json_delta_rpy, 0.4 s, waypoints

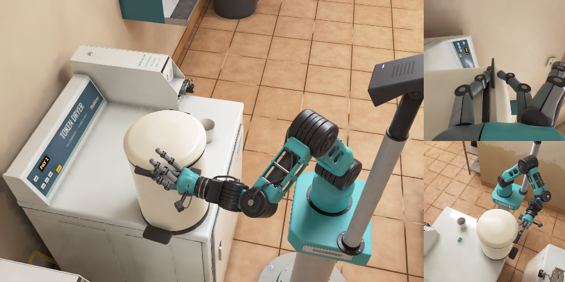R 538 295 357, 100 -10 -1, 0 -1 100, 8, tips 0 -12 122, 19 86 108, 0 11 123, -19 86 108. Camera 186 970 1311, 18 -65 -74, -97 -24 -3

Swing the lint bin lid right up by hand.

{"arm": {"position": {"x": -0.1, "y": -3.2, "z": 30.4}, "rotation": {"roll": 6.7, "pitch": -0.7, "yaw": -0.1}, "grip": 0.05, "thumb": {"thumb_x": 0.0, "thumb_y": 1.1, "thumb_z": 0.1}, "index": {"index_x": 0.0, "index_y": -0.3, "index_z": 0.2}, "middle": {"middle_x": 0.0, "middle_y": -0.8, "middle_z": -0.2}, "ring": {"ring_x": 0.0, "ring_y": 0.3, "ring_z": -0.3}}}
